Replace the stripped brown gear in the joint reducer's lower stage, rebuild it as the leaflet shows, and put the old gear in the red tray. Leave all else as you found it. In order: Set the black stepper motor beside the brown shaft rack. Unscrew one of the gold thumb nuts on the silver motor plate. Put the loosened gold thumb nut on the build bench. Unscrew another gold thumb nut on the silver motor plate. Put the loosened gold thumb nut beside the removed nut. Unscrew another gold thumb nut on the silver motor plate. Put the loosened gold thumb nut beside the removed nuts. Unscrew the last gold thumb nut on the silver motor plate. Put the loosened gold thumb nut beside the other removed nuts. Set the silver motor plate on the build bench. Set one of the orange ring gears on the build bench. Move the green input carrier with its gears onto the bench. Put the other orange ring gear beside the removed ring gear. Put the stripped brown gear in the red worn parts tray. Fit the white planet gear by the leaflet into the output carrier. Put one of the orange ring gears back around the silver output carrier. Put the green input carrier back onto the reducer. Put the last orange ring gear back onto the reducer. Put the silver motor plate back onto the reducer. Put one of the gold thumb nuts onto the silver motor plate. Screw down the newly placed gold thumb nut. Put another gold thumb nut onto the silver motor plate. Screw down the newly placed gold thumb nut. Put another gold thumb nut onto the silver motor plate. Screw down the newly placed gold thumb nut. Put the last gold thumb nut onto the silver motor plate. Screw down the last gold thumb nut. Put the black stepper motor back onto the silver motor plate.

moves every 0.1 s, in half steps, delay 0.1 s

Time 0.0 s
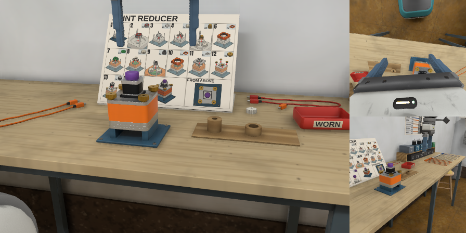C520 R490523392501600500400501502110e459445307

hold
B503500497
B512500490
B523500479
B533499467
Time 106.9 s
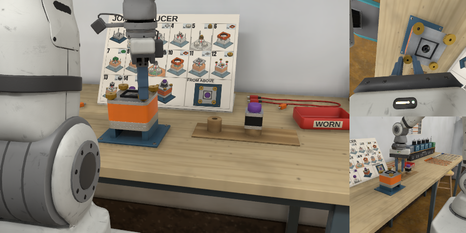C520 R480557429500600498476501597024e465447352

R500498500500388500500
R500498502500390500500
R500498502500390500500
R500498502500388500500
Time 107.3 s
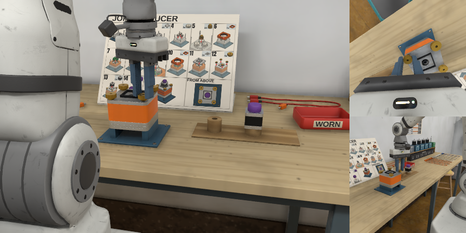C520 R480557428501600498414502551024e465447352

R500498502502388500500
R500498502502388500500
R500498502500390500500
R500498502500390500500
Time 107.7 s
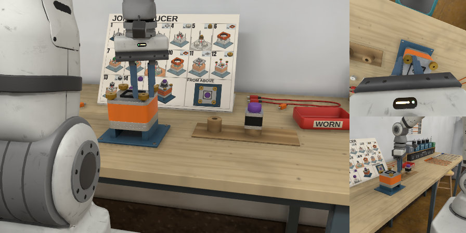C520 R480557428501600500403501475024e465447352

R500498502500388500500
R500498502500388500500
R500498502500388500500
R498498502500390500500
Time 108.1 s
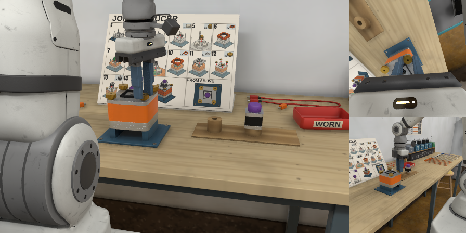C520 R480557428502600500449501414024e465447352

R498498502500390502500
R498498502500388502500
R500498502500390500500
R500498502502400500500
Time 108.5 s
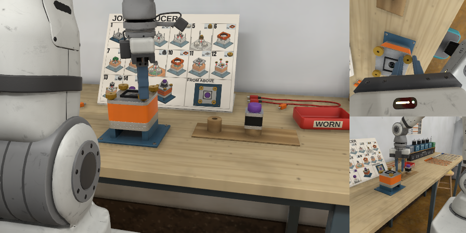C520 R481557428500600501525501403024e465447352

R500498502502416500500
R500498500500448500500
R500498500500478500506
hold
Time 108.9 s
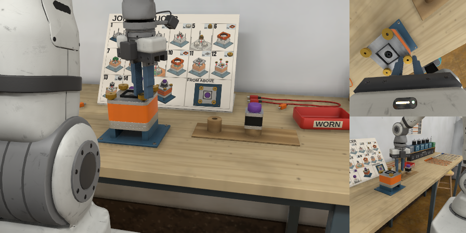C520 R481557428500600501574501432024e465446351

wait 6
R500496500
hold
hold
hold
R500492500
R500490500
R500486500
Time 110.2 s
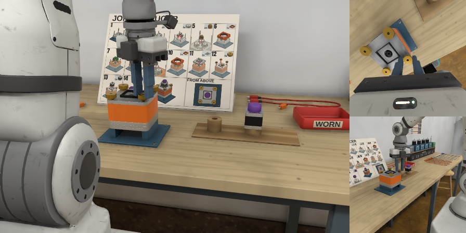C520 R481557428500600501575501434024e465446351

R500486500
R500500500
hold
R500508498500500500496
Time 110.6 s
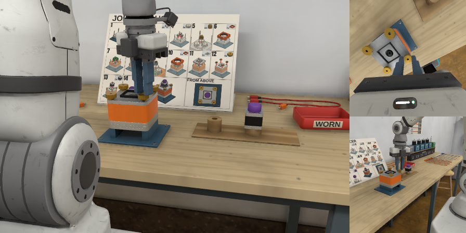C520 R481555428500600501575501434020e464446351

hold
R500508498500500500496
R498508500498500500496
hold
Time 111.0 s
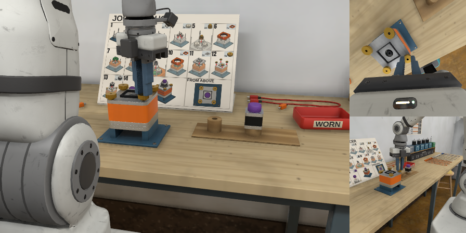C520 R481555428500600502575501434016e464446350

R498508500500500500497
hold
R500508498500500500497
hold
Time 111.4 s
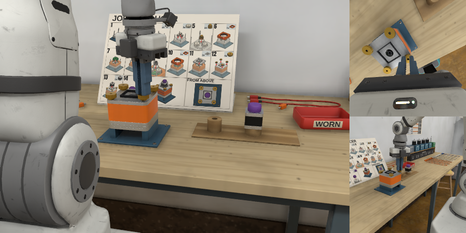C520 R481555428500600502575501434009e464446350

R500508500498500500497
hold
R502504500
R502500498
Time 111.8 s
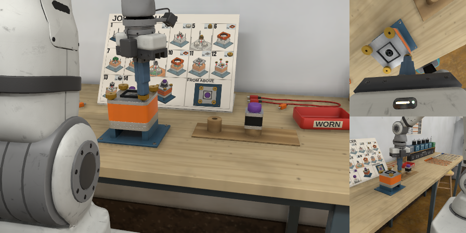C520 R481555428500600501575501434000e464446351

R502498498
hold
hold
hold
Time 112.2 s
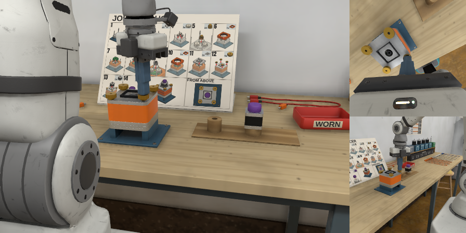C520 R481555428500600501575501434000e464446350

hold
hold
R500502500
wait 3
R500500500502500500533
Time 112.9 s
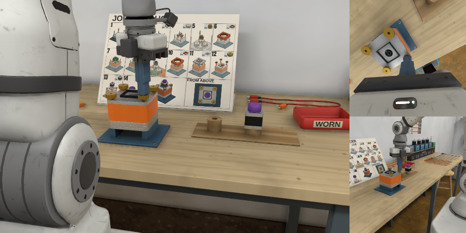C520 R481555428500600501575501434000e464446351

hold
hold
hold
hold
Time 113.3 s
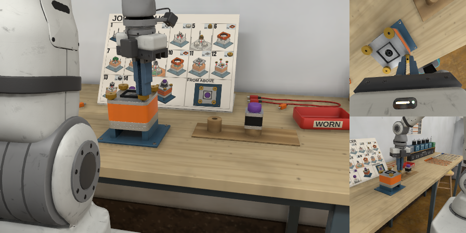C520 R481555428500600502575501434013e464446350

hold
hold
hold
R500500500500516502500
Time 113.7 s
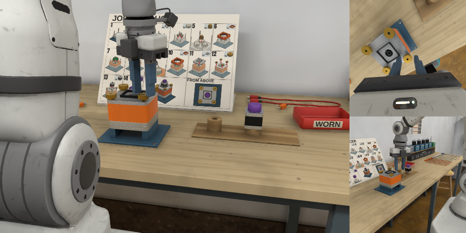C520 R481555428500600502575501434033e464446350

R500500500500546502500
R500500500500576500500
R500500500498596500500
R498500500500606500500
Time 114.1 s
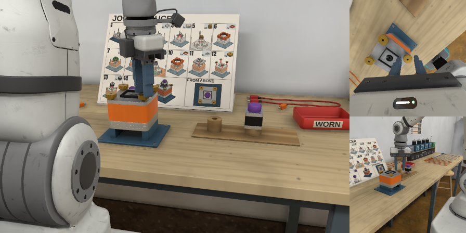C520 R481555428500600502545502411033e464446350

R500500500500612500500
R500498500500612500500
R500500500500612500500
R500500500500610500500
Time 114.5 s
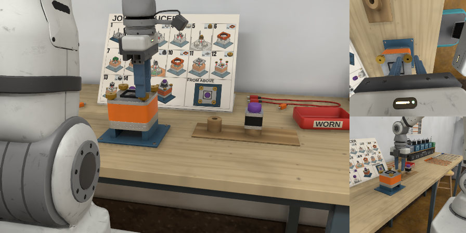C520 R480555428501600501470501405033e465446351

R498500498500610500500
R500500500500610500500
R500500500500612500500
R500500500500612500500
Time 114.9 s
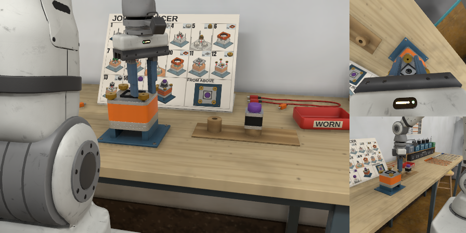C520 R480555428502600500411502454033e464446351

R500498500500612500500
R500500500500610500500
R500500502500610502500
R500500500500610502500
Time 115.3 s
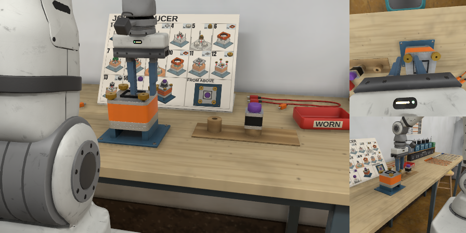C520 R480555428501600499405502530033e465446351

R500500500500612500500
R500500500500612500500
R500500500500612500500
R500500500500610500500
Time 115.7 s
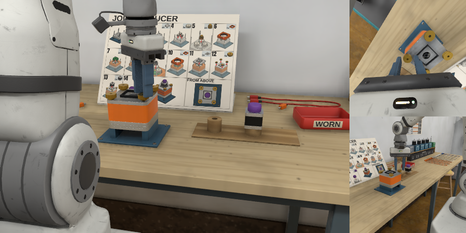C520 R481555429500600499454501589033e465446351

R500500500500610500500
R500498500500610500500
R500498500500612500500
R500500500500612500500
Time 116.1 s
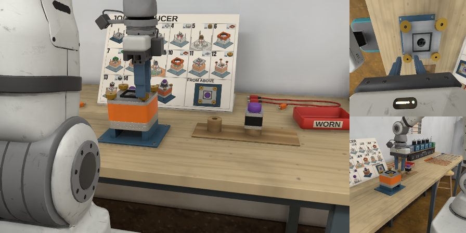C520 R481555429499600499530501595033e465446351

R498500500500610500500
R500500498500606500500
R500498498500596500500
R500498500500572500500
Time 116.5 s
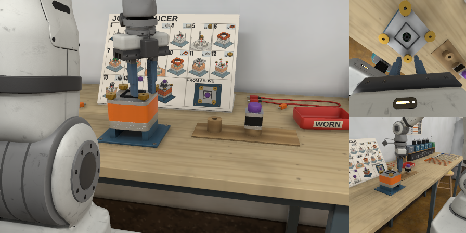C520 R481555428498600500588501548033e465446351

R500500500500538500500
hold
hold
hold
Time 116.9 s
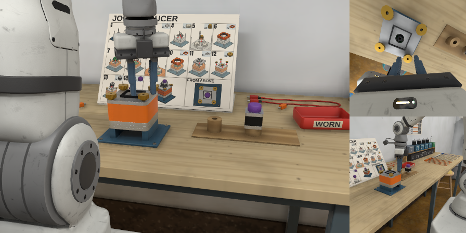C520 R481555428498600500597501525033e465446350

R500504502
R500508502
R500510502
R500508500
R500504500
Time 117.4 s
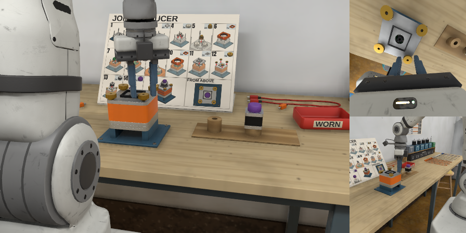C520 R481557428498600500597502525033e465446351

hold
hold
R500500500500500500495
hold
hold
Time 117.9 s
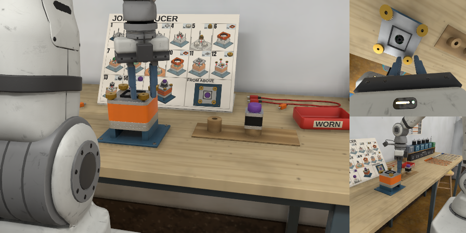C520 R481557428498600500597501526033e465447352

R500500500500500500495
hold
R500500500500500500495
hold
R500500500500500500495
hold
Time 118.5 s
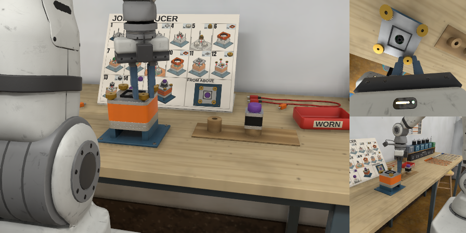C520 R481557428498600500597502525023e465447352

hold
R500500500500468500500
R500500500500432500500
R500498500500406500500
R502498500500396500500
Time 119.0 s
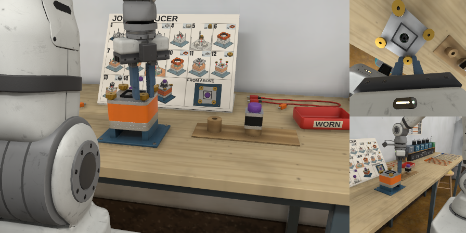C520 R481557428498600500585502553023e465447352

R502496500500392500500
R502496500500390500500
R502496500500388500500
R502496502500388500500
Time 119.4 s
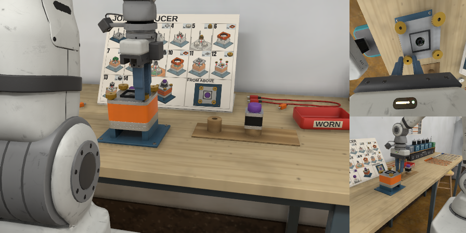C520 R480557429499600499524502597023e465447352

R502496502500388500500
R502496502502390500500
R502496502502390500500
R502496502500388500500
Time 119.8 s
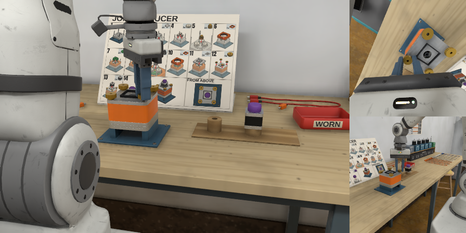C520 R480557428500600498449501586023e465447352

R502496502500388500500
R502496502502388500500
R500496504502390500500
R500496504502390500500
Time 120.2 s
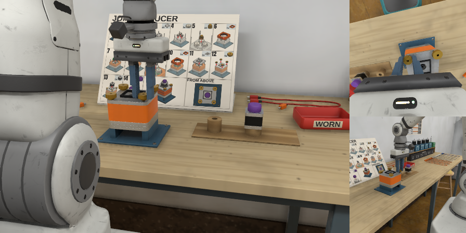C520 R480557428501600499403501524023e465447352

R500496504502388500500
R500496504502388500500
R500496504502388500500
R500496504502390500500
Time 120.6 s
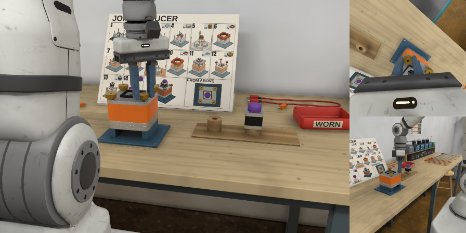C520 R480557428501600500414501448023e465447352

R500496504500390500500
R498494504500388500500
R498494504502388500500
R498494504502388502500
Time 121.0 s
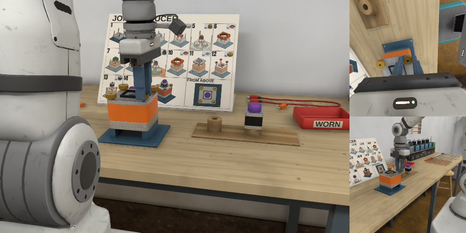C520 R481557428501600500476501403023e465447352

R498494502500390502500
R498494502500390500500
R498494502502400500500
R498496502502414500500
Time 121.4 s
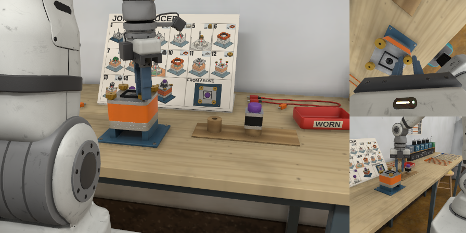C520 R481557428500600501551501414023e465447352

R498496500500448500500
hold
hold
hold
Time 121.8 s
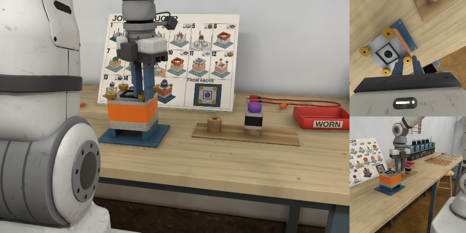C520 R481557428500600501575501434023e465447352

hold
hold
hold
R500500500500500500500
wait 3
R500500500500500500514
R500500500500500500509
hold
hold
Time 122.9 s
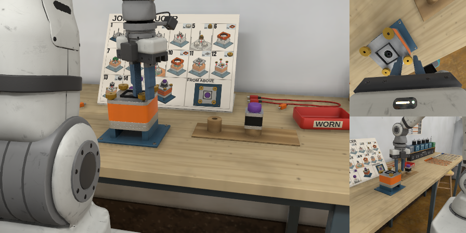C520 R481557428500600501575501434033e465447352

R500498500500512500500
R498496500500544500500
R498496500500574500500
R500498500500596500500
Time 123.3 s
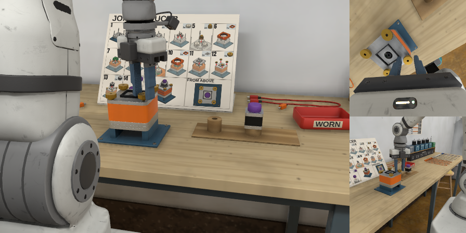C520 R481557428500600501566501425032e465447352

R502500500500606500500
R500500500500610500500
R500500500500610500500
R500500500500610500500
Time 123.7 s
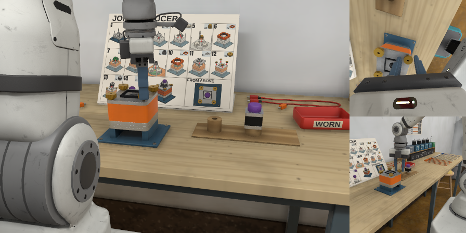C520 R480557428501600501501501400032e465447352

R500500498500612500500
R500500498500612500500
R500500500500612500500
R500500502500610500500
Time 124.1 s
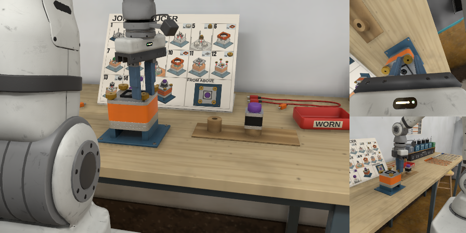C520 R480557428501600500430501429032e465447352

R498500500500610500500
R498500500500610500500
R500500500500612500500
R500500500500612500500
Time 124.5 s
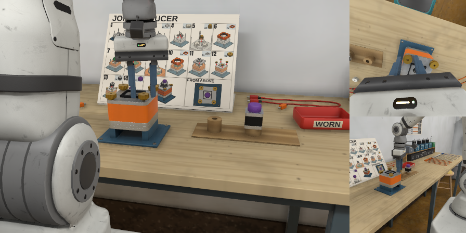C520 R480557429501600499400501499032e465447352

R500500498500612500500
R500500498500610500500
R500500500500610500500
R500500500500610500500
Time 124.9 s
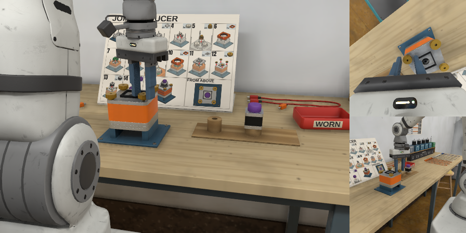C520 R480557429501600498429502570032e465447352

R498500500500612500500
R500500500500612500500
R500500500500612500500
R500500500502610500500
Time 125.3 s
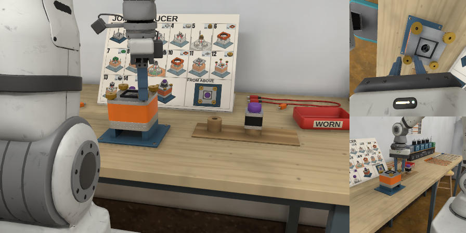C520 R480557429499600498499502600032e465447352

R500500500502610500500
R500498500500610500500
R500498502500608500500
R500500500500598500500
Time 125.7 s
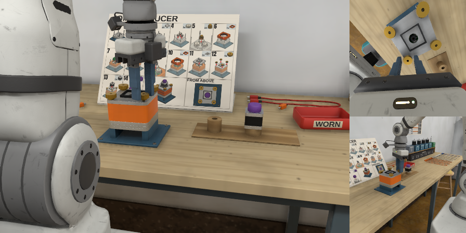C520 R481557428498600500570501571032e465447352

R500500500500576500500
R500500500500540500500
hold
R500500500500502500500
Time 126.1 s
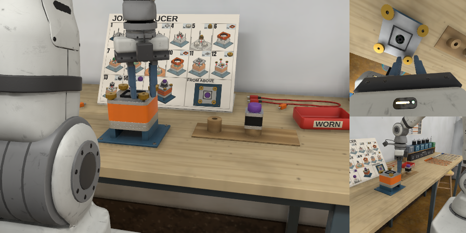C520 R481557428498600500597501526032e465447352

hold
R500500500
R500500498500498500495
hold
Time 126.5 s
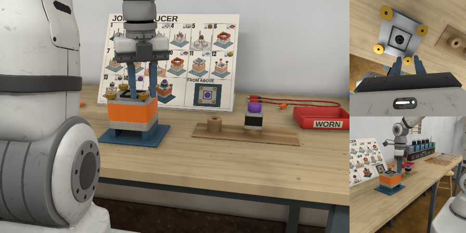C520 R481557428498600500597501525032e465447352

R500500500500500500495
R500500500500500500495
hold
R498498500500500500495
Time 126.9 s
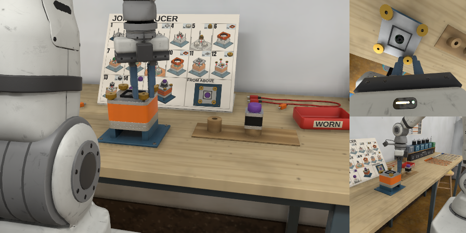C520 R481557428498600500597501526023e465447352

hold
R498498500500500500495
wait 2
R498498500500468500500
R498498500500434500500
R498498500500406500500
R498498500500394500500
